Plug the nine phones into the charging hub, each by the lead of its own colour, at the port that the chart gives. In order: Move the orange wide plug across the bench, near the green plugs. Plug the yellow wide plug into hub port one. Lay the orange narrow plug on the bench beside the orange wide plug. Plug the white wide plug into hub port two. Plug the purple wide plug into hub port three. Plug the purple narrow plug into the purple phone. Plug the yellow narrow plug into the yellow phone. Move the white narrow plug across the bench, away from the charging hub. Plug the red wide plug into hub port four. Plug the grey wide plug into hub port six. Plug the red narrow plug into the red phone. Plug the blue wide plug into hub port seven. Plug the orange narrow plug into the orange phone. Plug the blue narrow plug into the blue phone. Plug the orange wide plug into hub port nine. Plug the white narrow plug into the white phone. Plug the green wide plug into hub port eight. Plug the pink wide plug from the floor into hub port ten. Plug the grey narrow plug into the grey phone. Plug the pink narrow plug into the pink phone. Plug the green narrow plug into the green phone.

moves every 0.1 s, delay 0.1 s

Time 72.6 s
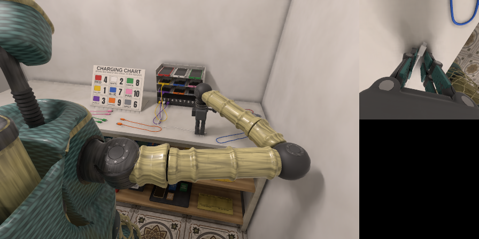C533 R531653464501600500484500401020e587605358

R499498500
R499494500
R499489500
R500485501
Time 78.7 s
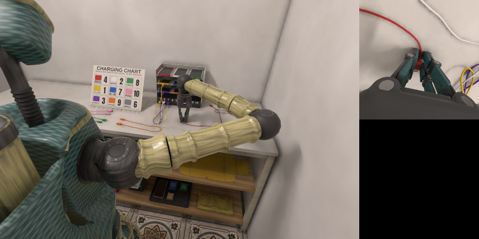C533 R509653494500600500400500493015e580597397

hold
hold
R499497507500503500500
R499496515500505500500
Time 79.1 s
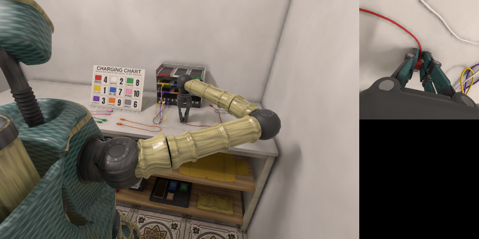C533 R509653494500600500400500494015e580597398

R499497521500507500500
R500499523501508499500e492500518
R499501520501507499500
R499503515500505500514
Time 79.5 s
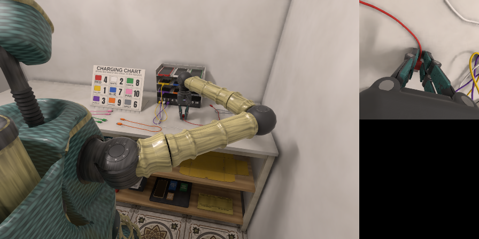C533 R509652503500600500400500504015e577597405

R499502508500503500509
hold
hold
R500499500501500500500
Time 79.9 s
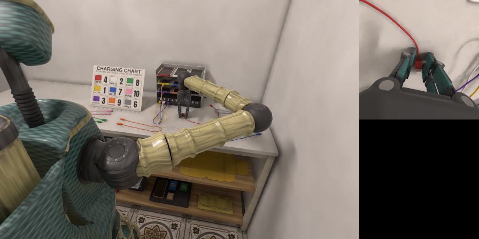C533 R509653506500600500400500508024e576596407

R499495500
R499491499
R499487499
R499485499
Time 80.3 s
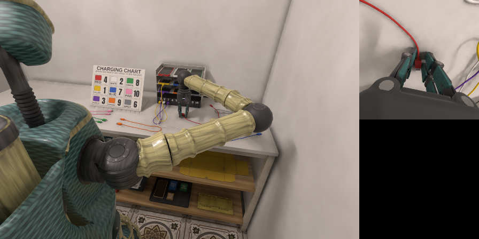C533 R509651506500600500400500508024e576595406

R499485497500498500500
R499488495499494500500
R499492495499483500500
R499496497499472500500
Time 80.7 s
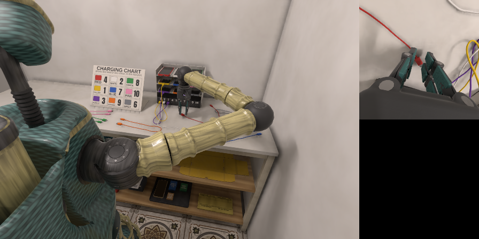C533 R509645505500600500400500501024e577594406

R500497499499468500500e500503501
R500497499499467499500
R500498499499467499500
R499497499499467499500
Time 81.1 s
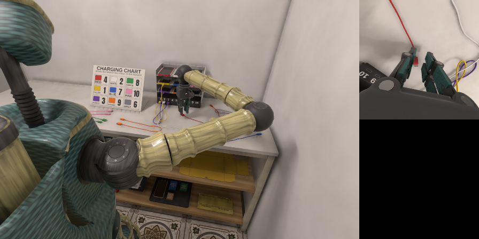C533 R509644504501600499411500454024e576594406

R499498499499467499500
R499498499499467499524e501503500
R500498499500468499500
R500498499500467499500
